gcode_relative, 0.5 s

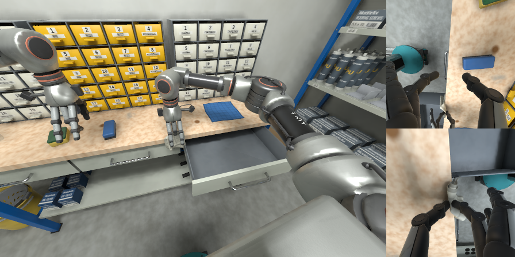R 581 -102 894, -1 0 -100, -99 11 1, 0, tips 0 -10 146, 23 78 145, 0 8 148, -23 78 145. L 620 224 1014, 0 0 -100, 99 -11 0, 46, tips 0 33 145, 23 -102 129, 0 -31 147, -23 -103 129. Base. Camera 129 -29 1309, 70 -26 -66, -35 -94 0

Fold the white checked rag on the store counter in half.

T1 G91 G1 X73.1 Y-8.3 Z-4.6 A0.0 B0.0 C0.0 S0.0
T2 G91 G1 X0.0 Y0.0 Z0.0 A0.0 B0.0 C0.0 S45.7
